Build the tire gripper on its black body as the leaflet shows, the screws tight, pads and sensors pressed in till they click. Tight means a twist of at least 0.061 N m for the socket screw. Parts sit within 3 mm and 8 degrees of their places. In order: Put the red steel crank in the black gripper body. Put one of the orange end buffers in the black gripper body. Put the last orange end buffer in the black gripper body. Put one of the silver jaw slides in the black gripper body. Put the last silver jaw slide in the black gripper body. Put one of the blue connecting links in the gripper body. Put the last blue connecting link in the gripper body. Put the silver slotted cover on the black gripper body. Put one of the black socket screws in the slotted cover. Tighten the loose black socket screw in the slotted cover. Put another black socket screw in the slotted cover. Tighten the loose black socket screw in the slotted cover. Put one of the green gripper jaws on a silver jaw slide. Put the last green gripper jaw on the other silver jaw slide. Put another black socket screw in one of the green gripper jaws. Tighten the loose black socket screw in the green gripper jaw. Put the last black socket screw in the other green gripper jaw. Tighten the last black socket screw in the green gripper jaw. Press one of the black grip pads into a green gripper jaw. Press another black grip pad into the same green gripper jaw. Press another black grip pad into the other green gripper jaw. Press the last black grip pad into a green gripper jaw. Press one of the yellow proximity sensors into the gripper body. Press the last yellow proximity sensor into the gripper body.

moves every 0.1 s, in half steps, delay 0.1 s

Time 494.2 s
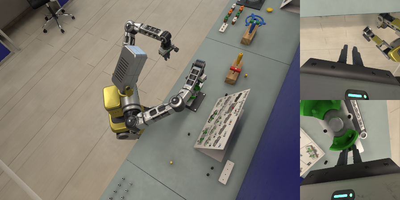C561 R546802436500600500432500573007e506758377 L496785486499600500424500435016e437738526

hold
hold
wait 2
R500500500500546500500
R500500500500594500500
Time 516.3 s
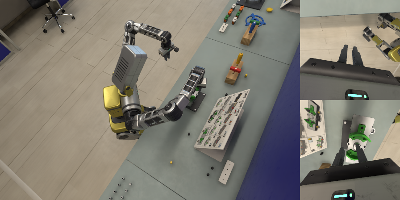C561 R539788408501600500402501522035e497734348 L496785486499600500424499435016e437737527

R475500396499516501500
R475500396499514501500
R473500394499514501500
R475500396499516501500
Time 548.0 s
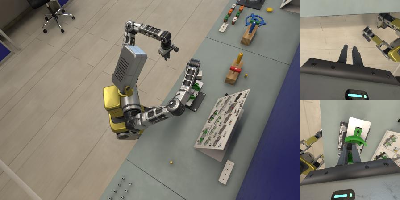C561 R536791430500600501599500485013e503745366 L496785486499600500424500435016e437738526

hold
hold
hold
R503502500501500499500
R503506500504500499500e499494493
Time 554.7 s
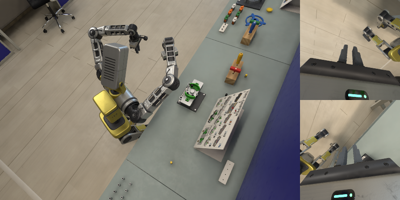C561 R497789485500600502593499536018e499744414 L434785514500600500465500406016e360738519

B500500554
R501500499 B500500544
L501500499 B500500532
B500500520
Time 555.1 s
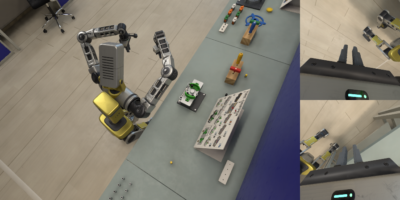C561 R484789498499600502587499549018e497744428 L417785518500600500480500402016e345738513

R501500499 L503500500 B501500508
R503500497500502500500 L503500500 B506500501
L503500500 B516500499
B528500499
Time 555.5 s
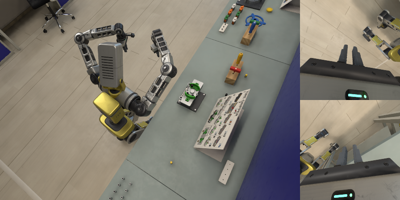C561 R483789501500600502586499551018e499744431 L416785519500600500482500402016e346738514

B539500500
B548500500
B555500500
B561500500
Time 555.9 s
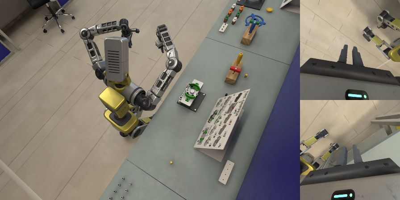C561 R495789514500600502586499550018e512744445 L428785532500600500482500402016e359738529

B565500500
B567500500
B567500500
B566500500
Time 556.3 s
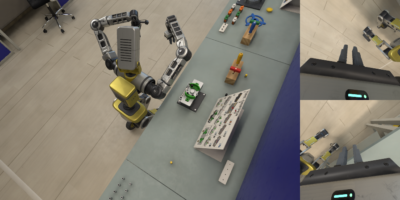C561 R513789535500600502586499550018e530744467 L446785554500600500482500402016e378738551

B563500500
B558500500
B551500500
B542500499
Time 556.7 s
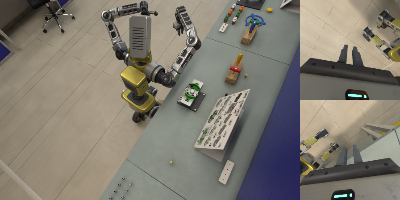C561 R531789556499600502586500550018e547744486 L464785574499600500482499402016e394738570

B532500499
B522500500
B512500500
B503500497
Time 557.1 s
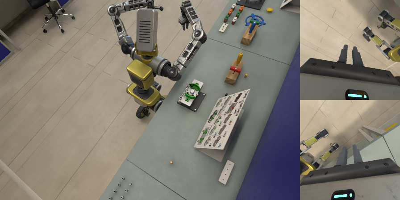C561 R539789565499600502586500550018e554744494 L472785584499600499482499402016e401738578

B499500487
B499500475
L503500500 B501500462
B501500450
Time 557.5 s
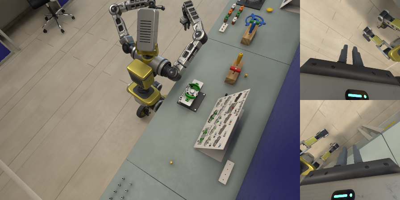C561 R543789561500600502589499546018e555744487 L477785582500600500477500403016e408738581

R501500499 B501500440
L501500499 B500500433
R501500499 B500500428
B500500424
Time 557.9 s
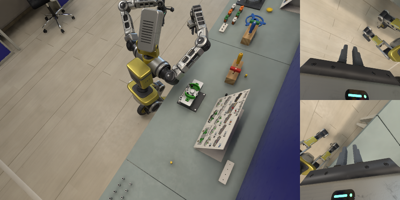C561 R558789543500600502596499529018e556744468 L498785577499600500460500408016e431737589

B500500423
B500500424
B500500428
B500500433
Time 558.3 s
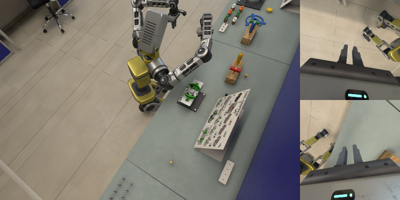C561 R572789518500600502600499506018e552744446 L520785565499600500440499420016e457737591

B500500441
B500500450
B500500461
B500500473
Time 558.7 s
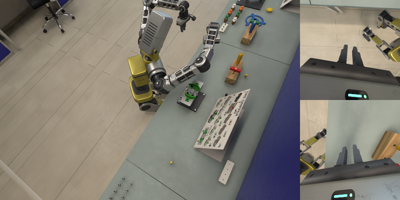C561 R578789498501600502599499490018e547744431 L535785553499600500427500431016e475737590

R500500503 L499500501 B500500486
L497500503
hold
R499500501
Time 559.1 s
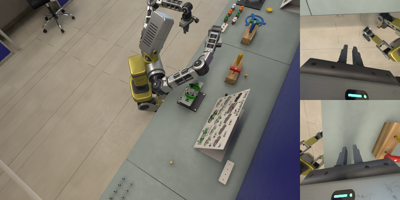C561 R579789494501600502599499486018e546744429 L537785550499600500425500434016e478738590

hold
R500500500
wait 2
R513518461500500500516
R526534422
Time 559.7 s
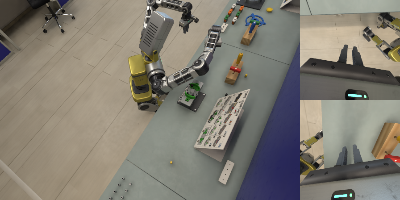C561 R579790494501600502599499486018e546744427 L537785550499600500425500434016e478738590

R533542402500502500500
R531540404499502501500
R528540406
R530542405
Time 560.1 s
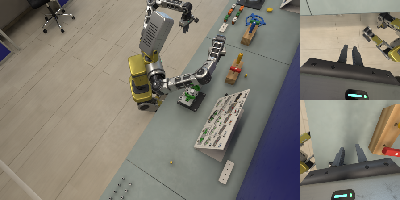C561 R585798474501600502599500485034e548749409 L537785550499600500425500434016e478738590

R530542405
R531540406499502501500e489520437
R531542406e487518444
R531540406
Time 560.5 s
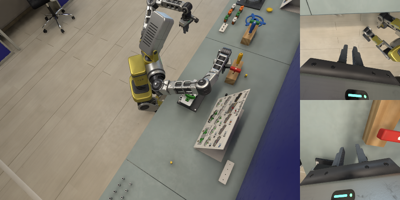C561 R592807453500600501599500484034e546754395 L537785550499600500425500434016e478738590

R530542405
R531542406497502500500
R526540416
R523536430
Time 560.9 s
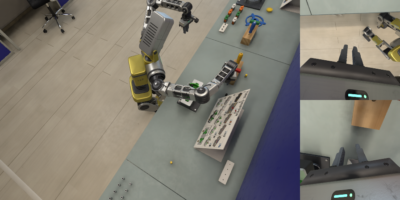C561 R598816433500600500599500483034e543760386 L537785550499600500425500434016e478738590

R515532451
R510524472
R503512489
hold
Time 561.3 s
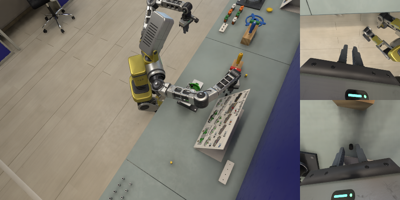C561 R601822424500600500599500483034e542763383 L537785550499600500425500434016e478738590

R500500500
hold
hold
R501516501
R500530503
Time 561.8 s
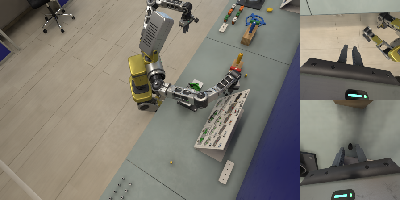C561 R601824424500600500599500483034e542763383 L537785550499600500425500434016e478738590

R500530500
R500518500
R500508500
hold
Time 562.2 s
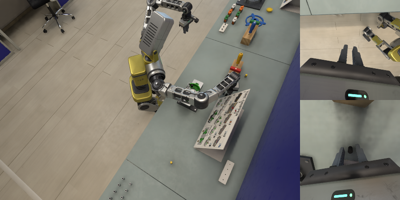C561 R601828424500600500599500483034e542765383 L537785550499600500425500434016e478738590

hold
R500500500500500500465
hold
hold
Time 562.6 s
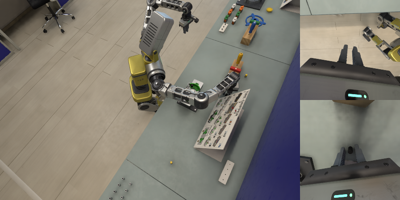C561 R601828424500600500599500483014e542765383 L537785550499600500425500434016e478738590

hold
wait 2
R500484500
R496468501500496500500
R480452502500476500500
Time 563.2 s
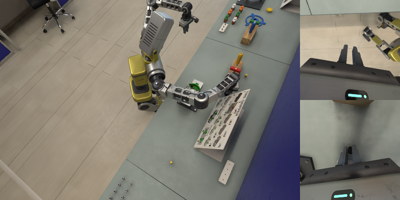C561 R601826424500600500599500484014e542764383 L537785550499600500425500434016e478738590

R462446500500454500500e477474475
R449450498500438500500e472474469
R443456500500432500500
R442460502501430501500
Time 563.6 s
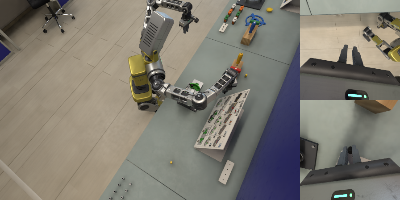C561 R592815424501600500598499520014e537759376 L537785550499600500425500434016e478738590

R441462500500430503500
R441464500499432501500
R441462500500432500500
R441462500500430500500
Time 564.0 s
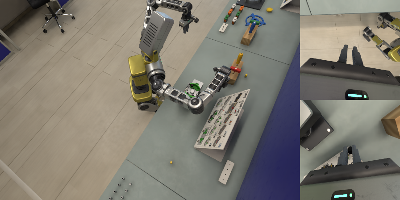C561 R578806425501600500571499570014e531759370 L537785550499600500425499434016e478738590

R441464500499430501500
R441464500499430501500e478492482
R441464500500430503500e477488483
R441464500500432503500
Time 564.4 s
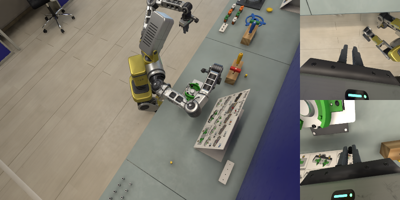C561 R565798425501600500526500596014e526757366 L537785550499600500425500434016e478737590

R441464500500432500500
R441466500500430500500
R438468500499432501500
R443476500499438501500
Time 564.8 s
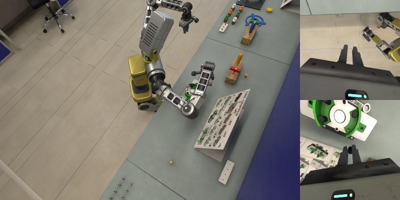C561 R554792425501600500482500598014e522757363 L537785550499600500425500434016e478738590

R449486501501448501500
R465502500501468501500
R479514501499486501500
R490514501
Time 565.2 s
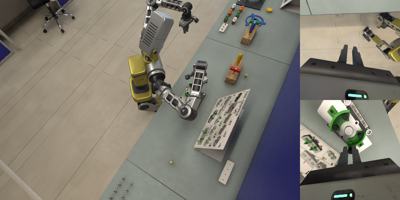C561 R544790425501600500452500588014e520759361 L537785550499600500425500434016e478738590

hold
hold
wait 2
R500502500
R499504499
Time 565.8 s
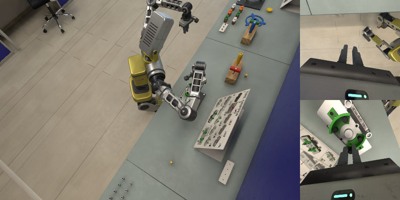C561 R544791425500600500451500587014e520759361 L537785550499600500425500434016e478738590

R499506499
R499506499
R500508500
R500510500
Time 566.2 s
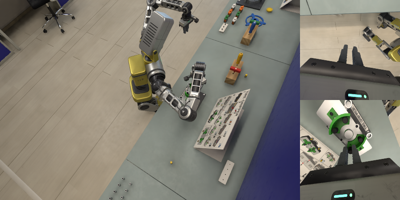C561 R543793425500600500451500587014e519760360 L537785550499600500425500434016e478738590

R500512500
R501512499
R503510500
R501510501
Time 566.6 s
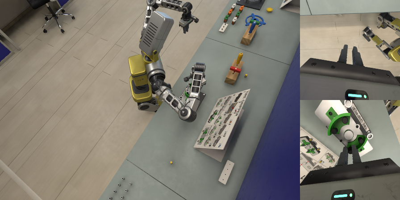C561 R544795424500600500451500587014e519761360 L537785550499600500425500434016e478738590

R500510500
R500510500
hold
hold
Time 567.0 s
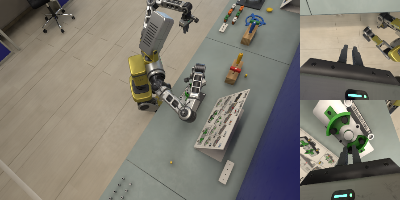C561 R544797425500600500451500587014e519761360 L537785550499600500425500434016e478738590

hold
R500508500e494496497
R500514500
R501516501
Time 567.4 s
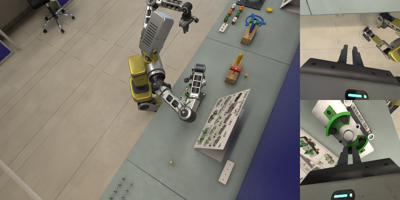C561 R544798425500600500451500587014e519761359 L537785550499600500425500434016e478738590

R500516500
R500510500
hold
R500506500500500500500
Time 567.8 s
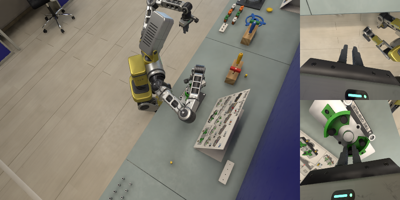C561 R544800425500600500451500587014e518761359 L537785550499600500425500434016e478738590

hold
hold
R500502500
R500498500
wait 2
R500498500500500500515
R500498500500500500504
hold
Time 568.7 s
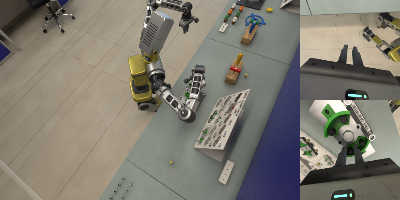C561 R544800425500600500451500587027e518761359 L537785550499600500425500434016e478738590

hold
hold
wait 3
R500476500
R500454500
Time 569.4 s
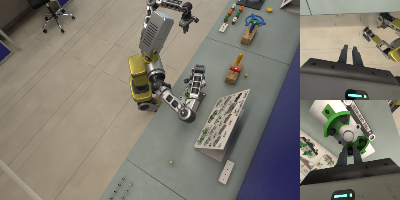C561 R544796425500600500451500587018e519761360 L537785550499600500425500434016e478738590

R500454500
R500468500
R500480500
R500488500
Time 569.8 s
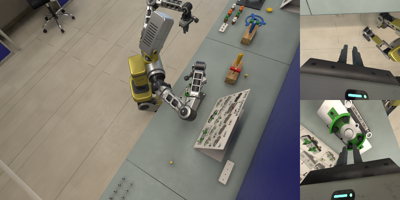C561 R544790425500600500451500587018e519758361 L537785550499600500425500434016e478738590

hold
hold
hold
B500500504
B500500513
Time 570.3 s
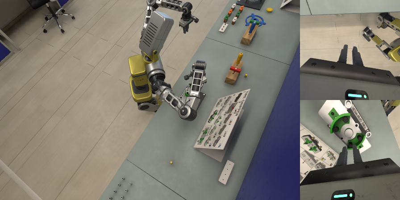C561 R544789425500600500451500587018e520758361 L537785551499600500425500434016e477738590

B500500528
R500500503 L499500501 B500500542
B500500554
L499500501 B500500563
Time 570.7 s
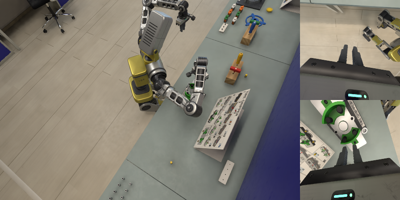C561 R550790438500600500439500580018e532758369 L525785561499600500435500424016e464738592

R501500501 L499500501 B500500570
B500500574
B500500574
B500500570
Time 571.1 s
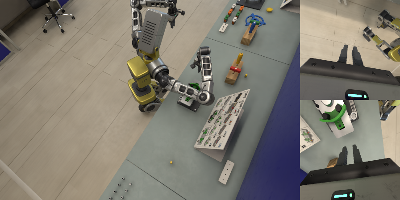C561 R555790456500600500425500567018e553758388 L507785573500600500451500413016e438738590

B500500563
B500500554
B500500543
B500500529
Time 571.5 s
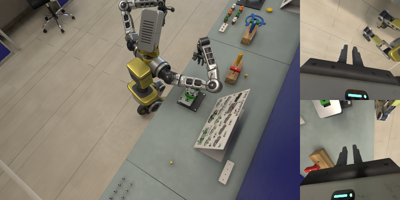C561 R556789473500600500415500553018e566758405 L490785580500600500466500406016e419738586

R500500497 L501500499 B500500514
L504500499
hold
hold
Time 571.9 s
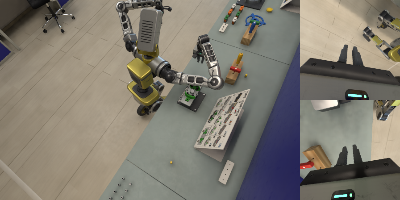C561 R556790475500600500414500551018e567758408 L488785580499600500468500405016e417738585

hold
R538500473500514500517
R576500449500526500500
R593500436500532500500
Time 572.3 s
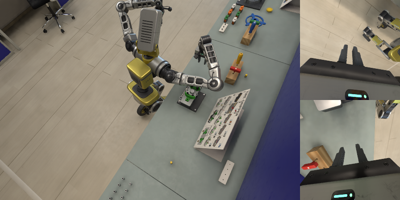C561 R564789470500600500419500559035e566762403 L488785580499600500468500405016e417738585

R593500439500532500500
R593500439500532500500
R596500442499532499500e485512475
R598500450499532499500e492500488
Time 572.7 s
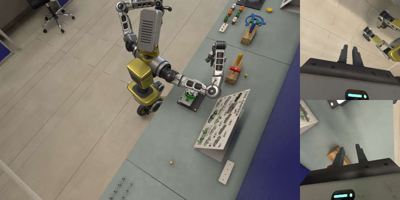C561 R584789457500600500435500576035e562767396 L488785580499600500468500405016e417738585

R604500462499534499500e503492506
R607502478499534499500
R611500493499532499500
R610500508499532499500
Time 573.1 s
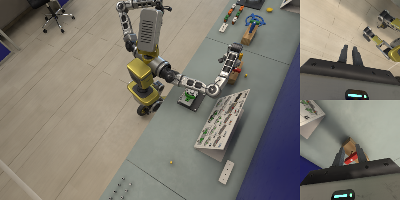C561 R606789451499600500456500590035e565764400 L488785580500600500468500405016e417738585

R610500519499532499500
R605504523500530497500
R599506526500528497500
R587518524500528497500
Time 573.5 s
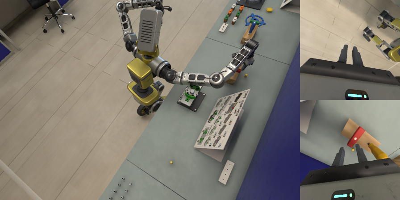C561 R628790455499600500477500597035e571758418 L488785580500600500468500405016e417738585

R573532523500526497500
R563544518499524499500
R552566515499526499500
R536590513500528497500
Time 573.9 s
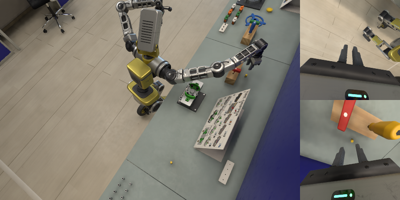C561 R641800459499600500496500600035e575761437 L488785580500600500468500405016e417738585

R522596507500528497500
R510586502501526499500
R503564503500518500500
R501542501500510500500
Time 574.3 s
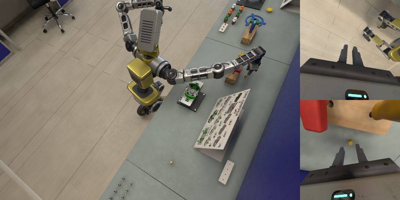C561 R644818460500600500514500599035e577769436 L488785580499600500468500405016e417738585

R500522503
hold
hold
hold
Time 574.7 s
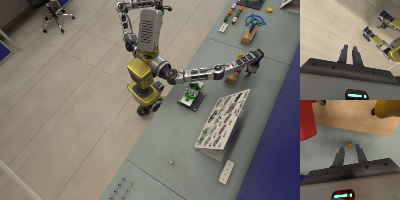C561 R644820460500600500515500599035e577770435 L488785580499600500468500405016e417738585

hold
R500516500
R499532501499502499500
R500532500
R500518500
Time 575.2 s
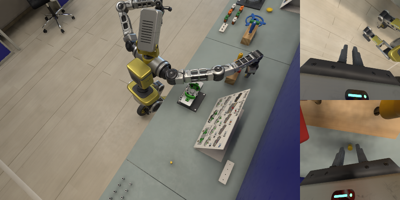C561 R644825460500600500516500599035e577772434 L488785580499600500468500405016e417738585

R500508500
hold
hold
R500500500500500500465
